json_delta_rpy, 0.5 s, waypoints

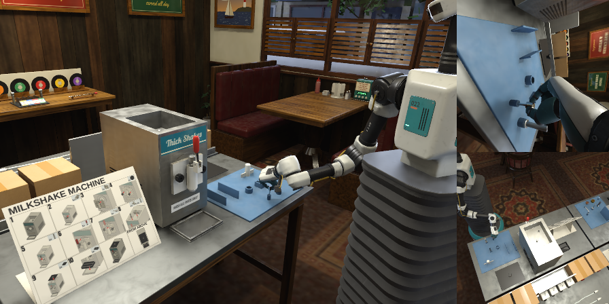R 280 -490 66, -42 -39 -82, 68 -73 0, 1, tips 15 37 123, 16 61 125, 7 45 63, -10 42 56, -22 42 51. Base. Camera 945 701 759, -33 -87 -36, -94 35 3

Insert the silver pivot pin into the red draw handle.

{"arm": {"position": {"x": 16.1, "y": 4.3, "z": 27.4}, "rotation": {"roll": 2.0, "pitch": -5.2, "yaw": -0.1}, "grip": 0.00, "thumb": {"thumb_x": 2.7, "thumb_y": 24.4, "thumb_z": -10.9}, "index": {"index_x": 4.9, "index_y": -24.8, "index_z": -11.2}, "middle": {"middle_x": 0.0, "middle_y": 0.1, "middle_z": 0.1}, "ring": {"ring_x": -0.1, "ring_y": -0.1, "ring_z": 0.5}, "little": {"little_x": 0.7, "little_y": -0.9, "little_z": 0.5}}, "base": {"forward": 0.1, "left": 0.0, "turn_left": 0.0}}
